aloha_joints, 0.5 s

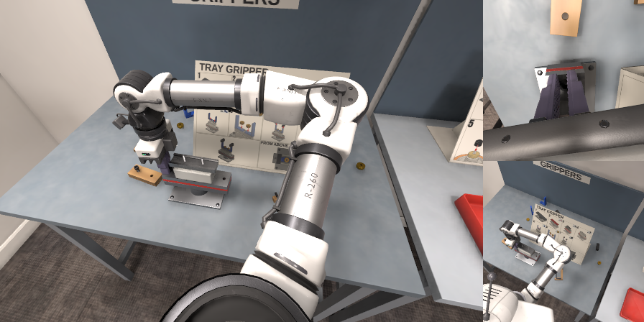R joints 36 106 -87 114 -74 87 -4, 649 170 82, 0 0 -100, 99 -13 0, 12. Torso joints 587. Base. Camera 249 -5 528, 68 -5 -74, -7 -100 0
[0.626, 1.841, -1.512, 1.985, -1.295, 1.517, -0.077, 0.11, 0.587, 0.000, 0.000, 0.000]

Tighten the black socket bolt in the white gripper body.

[0.626, 1.881, -1.539, 1.972, -1.269, 1.483, 0.398, 0.00, 0.586, 0.000, 0.000, 0.000]
